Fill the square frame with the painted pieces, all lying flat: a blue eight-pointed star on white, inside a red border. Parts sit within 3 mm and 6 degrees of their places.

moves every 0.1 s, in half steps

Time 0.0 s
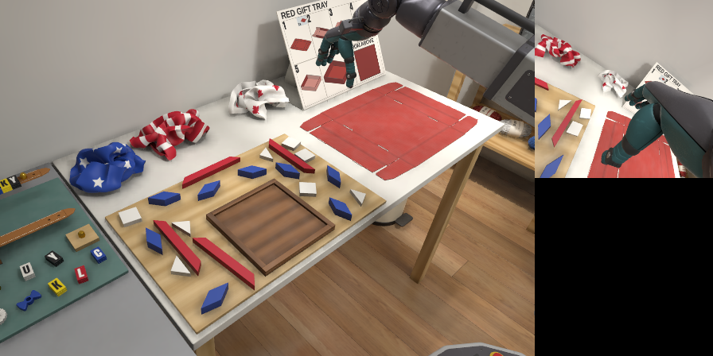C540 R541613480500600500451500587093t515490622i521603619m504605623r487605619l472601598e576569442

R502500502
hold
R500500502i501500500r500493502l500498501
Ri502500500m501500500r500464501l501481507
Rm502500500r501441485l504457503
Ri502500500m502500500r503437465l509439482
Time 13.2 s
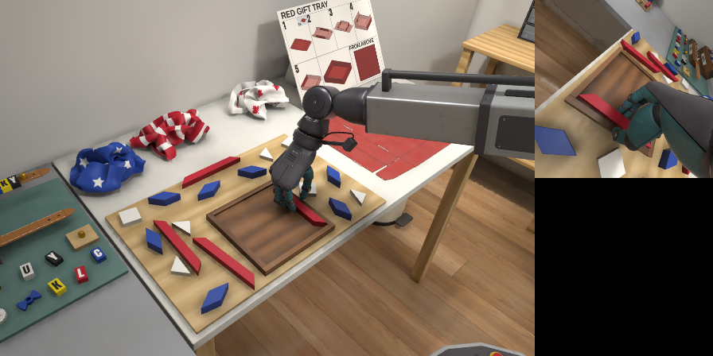C540 R521667427517598514426522436026t515527622i524568623m507568623r491530576l483531566e552606429

R505498506l500501502
Rl500500503
R500500500
R498500496l500500502
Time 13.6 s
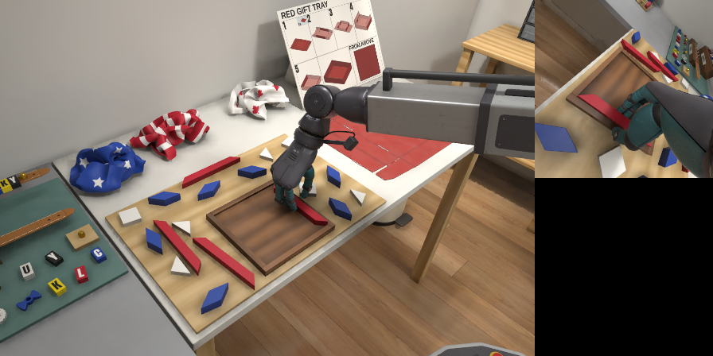C540 R522666427517598514426522436027t515527622i524568623m507568623r491531577l482532569e552605429

R498500498
hold
Rl500501501
hold
R500498502r500501500
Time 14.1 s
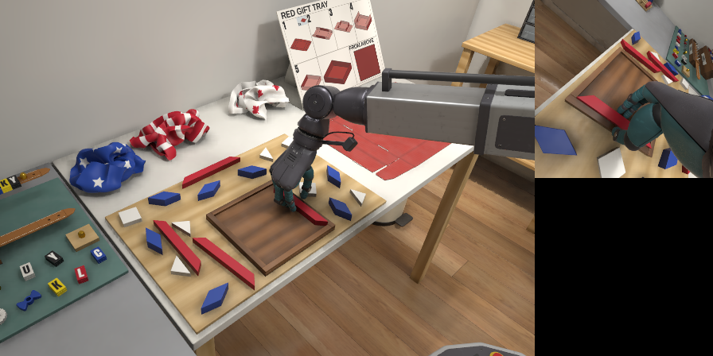C540 R521667427517598514426522436026t515527622i524568623m507568623r491531578l482532569e552606428

R498492500l500500501
R498484498
R498478498l500500501
R498476498t500499500i500501500m500502500
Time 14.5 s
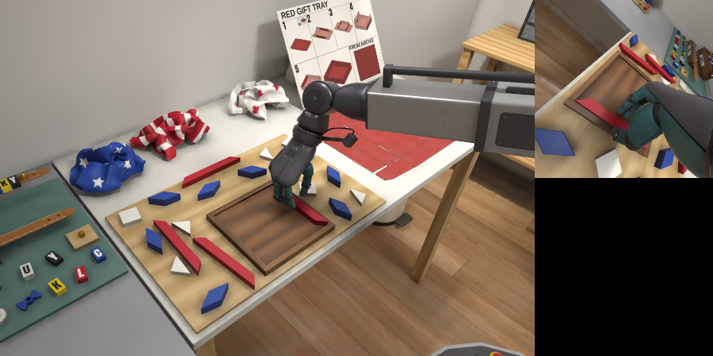C540 R521663426517598514426522436026t515527622i524568623m507568623r491532578l482532570e551603428

R493480493t500498500i500502500
R484486484498498502500
R466486465495496507500
R452484449493494509500
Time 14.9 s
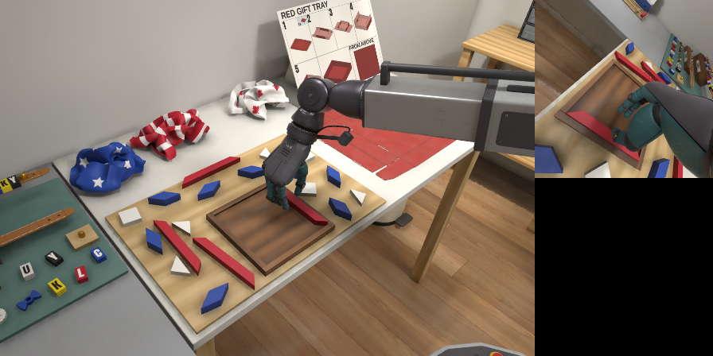C540 R515660420514598512427519434030t515525622i524570623m507570623r491532578l482532570e549600425

R443484438491494509500
R439486434491494509500
R439494434489494511500
R439502432489492511500
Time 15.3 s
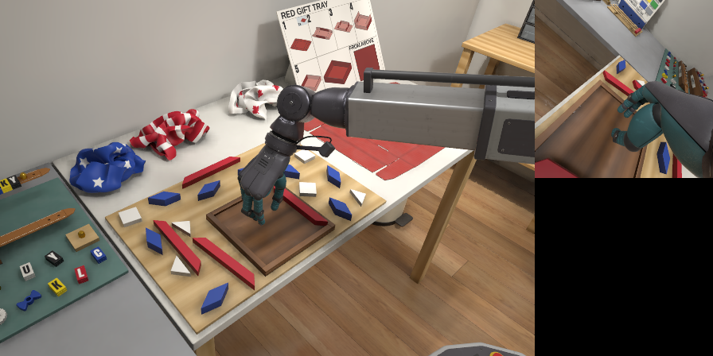C540 R502658406508600506429510430030t515525622i524570623m507570623r491532578l482532570e539600417

R439510434489492511500
R439518434491494509500
R439526432489494509500
R441528436489494509500
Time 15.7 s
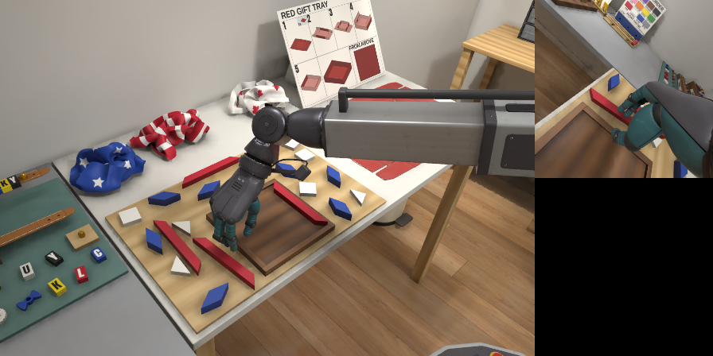C540 R489662390502600499433500426030t515525622i524570623m507570623r491532578l482532570e529605408

R457522456493496509500
R480512478
R495504494498500502500
hold
